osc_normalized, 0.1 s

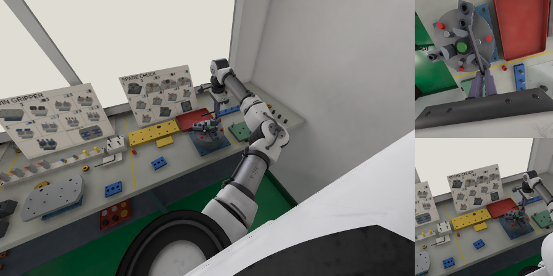R 762 -342 1012, 0 0 -100, 100 -6 0, 7. Base. Head -26 49. Camera 240 -34 1475, 60 -29 -75, -44 -90 0

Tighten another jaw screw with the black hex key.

[0.002, -0.003, -0.005, 0.000, 0.000, 0.000, 1.00, 0.000, 0.000, 0.000, 0.000, 0.000]
